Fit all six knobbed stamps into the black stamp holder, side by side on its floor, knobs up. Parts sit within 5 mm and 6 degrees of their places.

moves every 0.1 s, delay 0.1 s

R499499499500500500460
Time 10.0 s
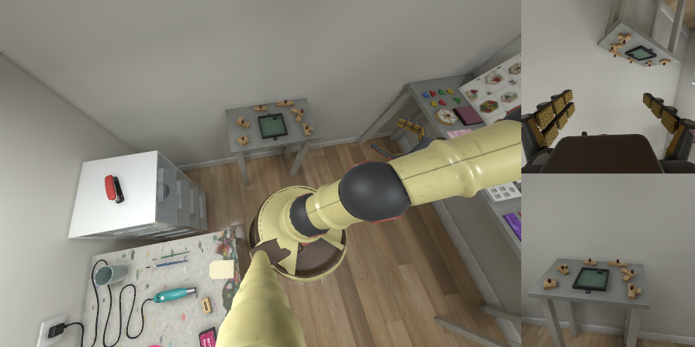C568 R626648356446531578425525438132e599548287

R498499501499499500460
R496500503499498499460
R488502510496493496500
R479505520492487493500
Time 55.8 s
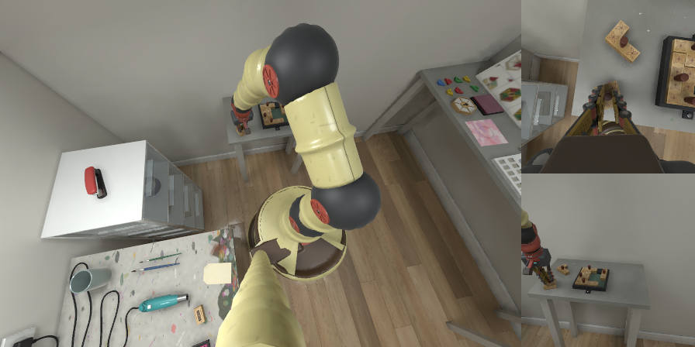C569 R477692392488594530593500536014e517548314

R501495499
R502489500
R507480504500501500500
R516470509500503500500
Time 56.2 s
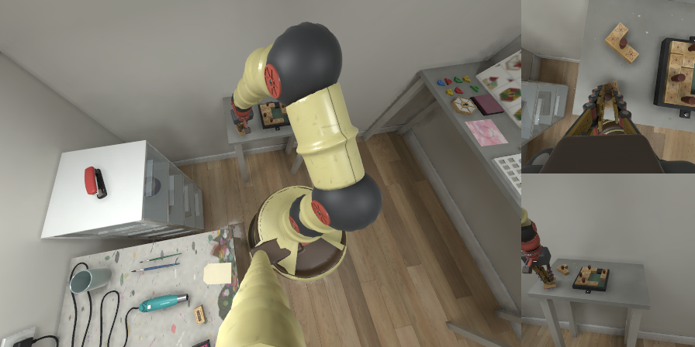C569 R478688393488594531593500536014e519546312

R526467516500507500500
R536473522500510500500
R542483526500511500500
R545492528500511499500
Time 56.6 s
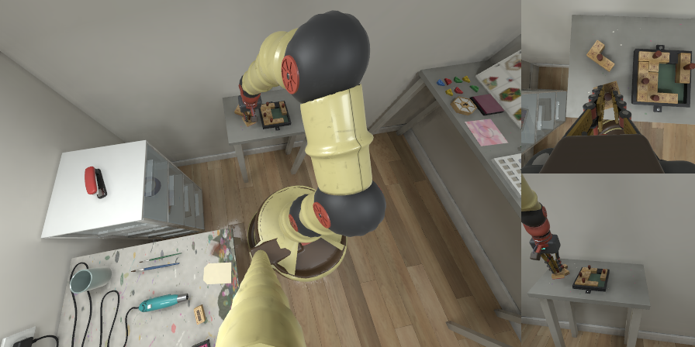C569 R491677402491594532597501524014e525542310

R546497528500512499500
R545499529501512499500
R545500527501512499500
R544500527501512499500
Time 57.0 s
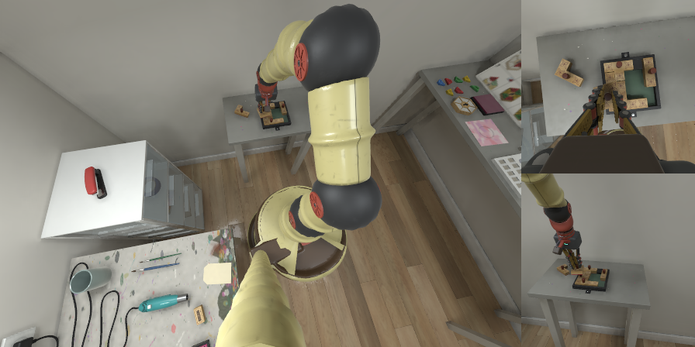C569 R510676414497595533600501507014e529544316

R539505523500510499500
R530512518501508499500
R520515511501505499500
R509512504
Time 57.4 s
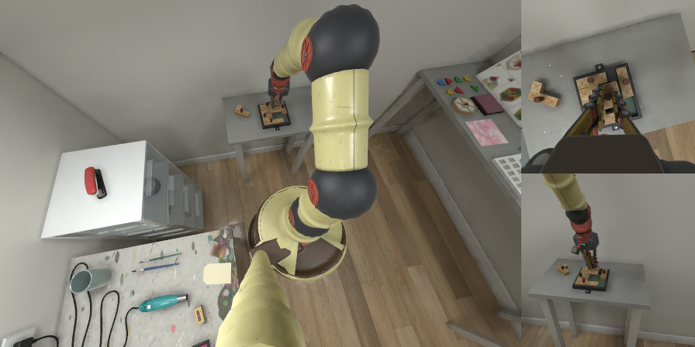C569 R522681422501595532600500495014e532548324

R502506501501501500500
hold
R500499499
hold
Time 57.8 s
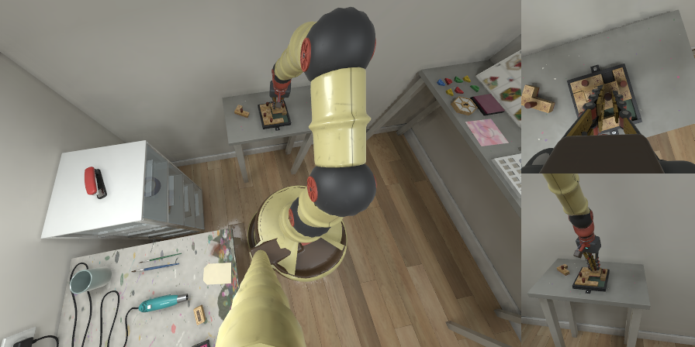C569 R523683423502594533600500494014e532549325

hold
hold
hold
R499498499
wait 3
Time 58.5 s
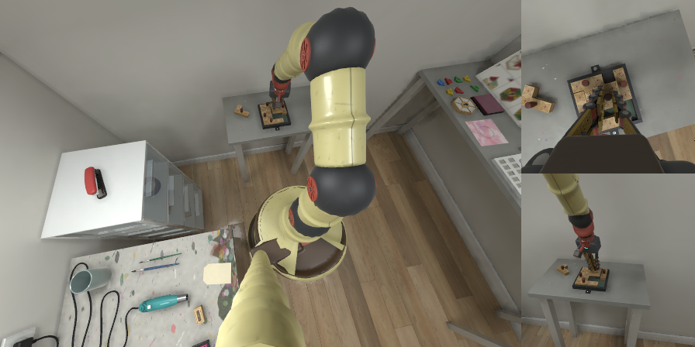C569 R523683423502594533600500494014e532549325

R500500498
R500502498
R500503499
R500503499
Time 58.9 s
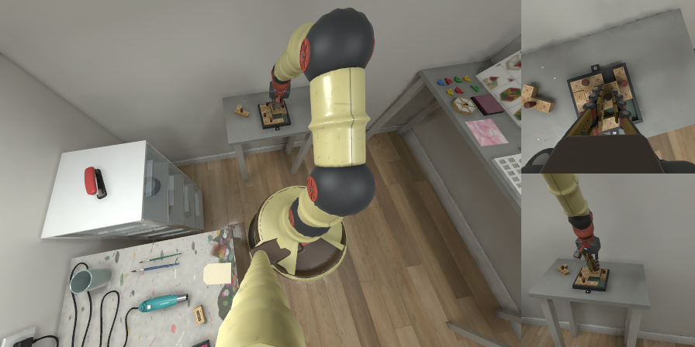C569 R523684423502594533600500494014e532549325

R500503499
R500504499
R500504499
R500503499
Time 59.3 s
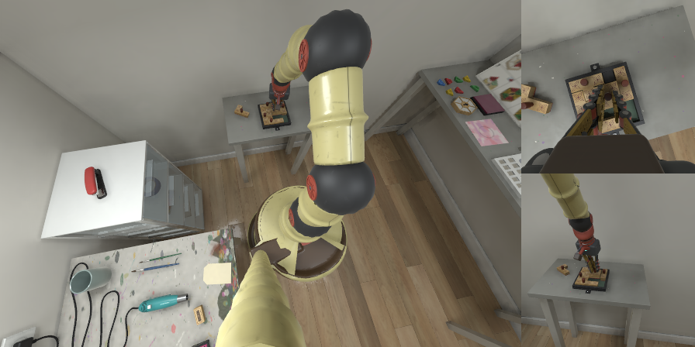C569 R523687423502594533600500494014e532550327

R500502500
R500502500
R500502500
R500501500
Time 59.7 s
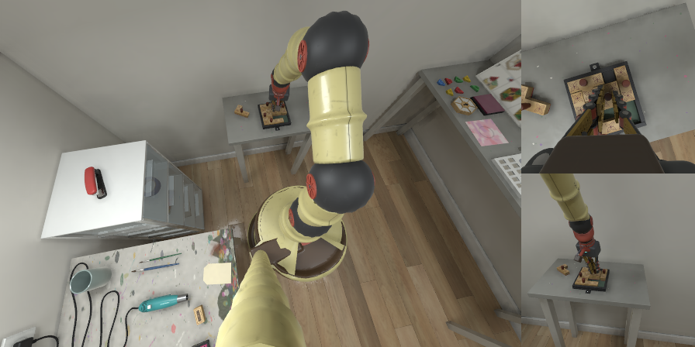C569 R522689423502594533600500494014e532551328

R500501500
R500502500
R500502500
hold
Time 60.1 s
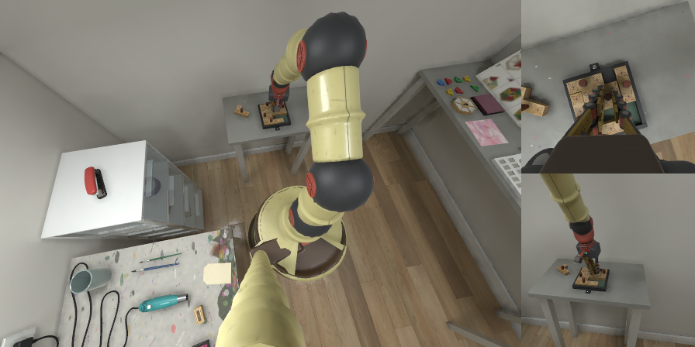C569 R522690423502594533600500494014e531552329

hold
R500498499
hold
hold
hold
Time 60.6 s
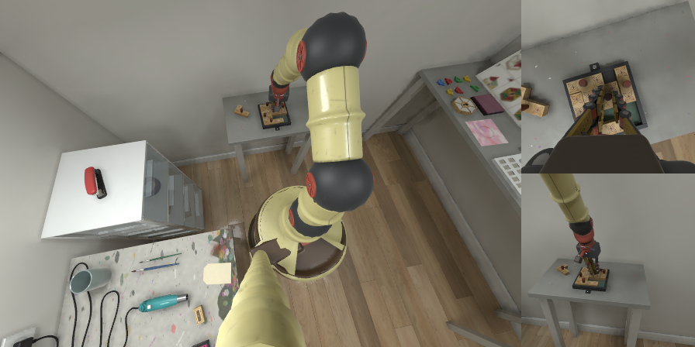C569 R522690423502594533600500494014e531552329

R500499499500500500515
R500499499500500500508
hold
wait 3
R501498499
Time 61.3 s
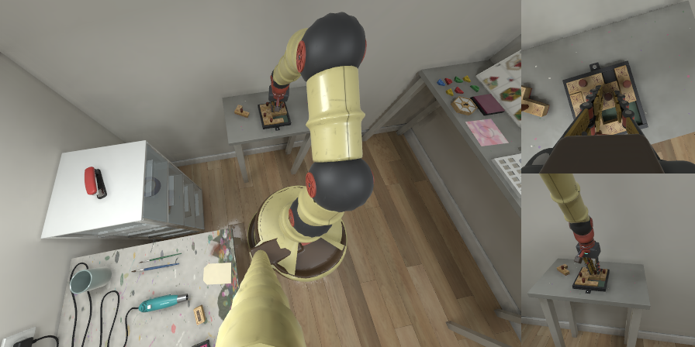C569 R522690423502594533600500494022e531552329

hold
R500496499
R500491500
R498485500
R495480499499500500500
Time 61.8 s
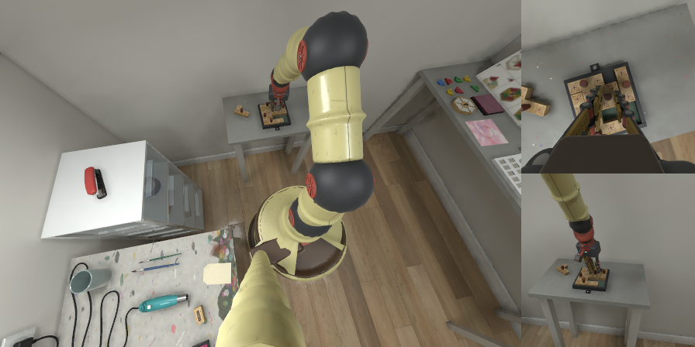C569 R522687423502594533600500494022e532551327

R487480498497499500510
R473487499495497500500
R461496499493496500500
R454499500492496500500
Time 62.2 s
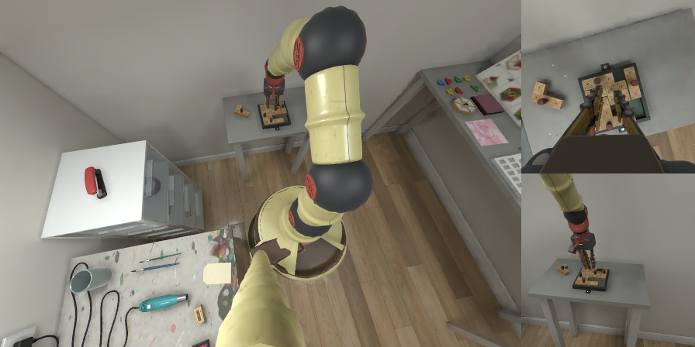C569 R511682423501596526600500498022e527550328

R452499499491496500500
R451498498490496501500
R451498498490496501500
R452498498491495500500
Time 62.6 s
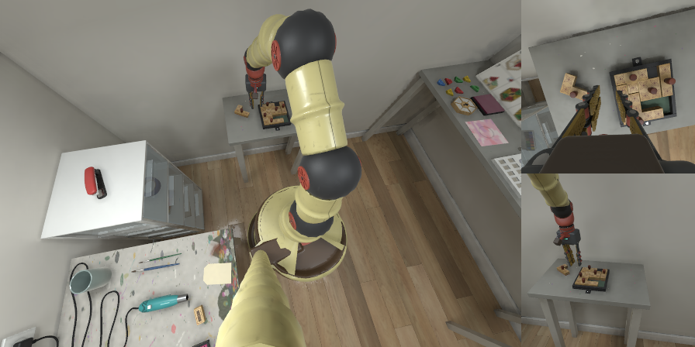C569 R490681423500599512600499504032e518555335

R456500498492495500500
R466503498493497501500
R478508499495498501500
R490513500
